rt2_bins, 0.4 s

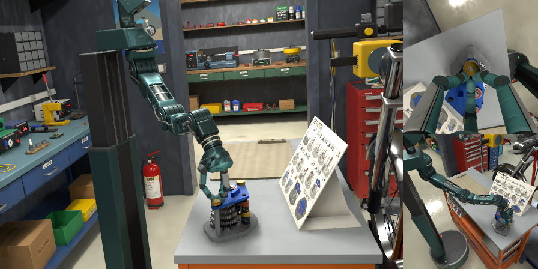R 535 -442 130, 0 0 -100, -81 59 0, 6, tips 0 -12 153, 10 6 151, -8 5 152. Base. Camera 971 -1595 633, -37 90 -24, 93 36 -9

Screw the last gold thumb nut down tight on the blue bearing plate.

0 128 132 142 129 128 135 219 128 119 127 132 131 127 121 132 127 128 128 128
